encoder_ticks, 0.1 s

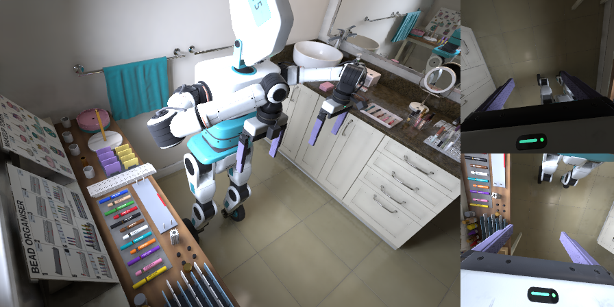R joints 111 40 -75 101 -68 113 -112, 402 -178 385, 0 0 -100, 0 100 0, 128. L joints 109 40 -80 103 111 -108 68, 408 168 353, 0 0 -100, 0 -100 0, 128. Torso joints 401. Base. Camera 803 -640 961, -55 48 -68, 57 81 10
3306,2500,1193,3196,1280,3338,774,128,3293,2500,1142,3222,3308,819,2826,128,401,0,0,2048

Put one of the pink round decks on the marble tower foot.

3305,2501,1193,3195,1279,3338,772,128,3293,2498,1141,3222,3308,819,2826,128,401,0,0,1992
